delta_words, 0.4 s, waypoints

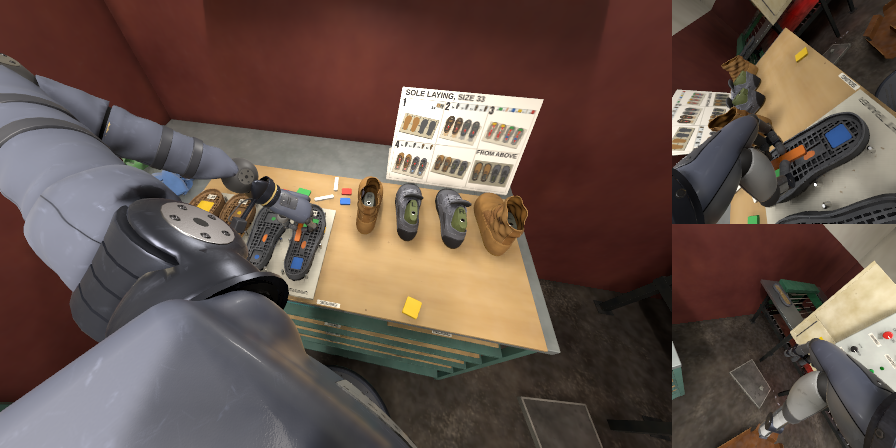R 561 279 -105, 0 100 0, 94 0 34, 96, tips 15 -12 123, 21 106 124, 4 106 125, -13 107 122, -28 104 102. L -96 550 389, 1 99 16, -99 -1 13, 3, tips 17 -33 107, 18 -57 109, 6 -45 63, -10 -43 56, -22 -41 51. Base. Head 45 53. Camera 643, 0 80 60, 100 0 0

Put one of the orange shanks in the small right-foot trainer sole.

R away 1 tipaway 0t500500500 L right 5 down 29 near 9 cw 3 close 3t501492496i501509495r500500500l500500500 B500500500
